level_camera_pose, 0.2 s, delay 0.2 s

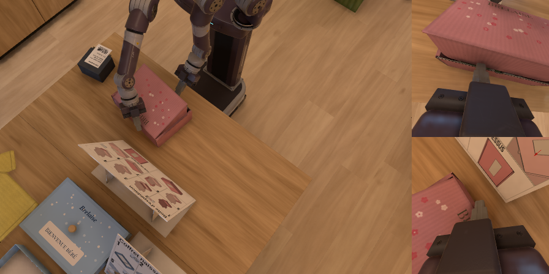R -238 1267 541, 14 86 -50, -92 -7 -38, 0. L -79 1262 702, -46 70 -54, -76 0 65, 0. Base. Camera 1355, 3 93 37, 100 -4 0
R440817385514586450408493462000 L480816425454570446424500565000 B500500500

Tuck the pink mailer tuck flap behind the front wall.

R440810387514586451408494462000 L480816425454571446424500565000
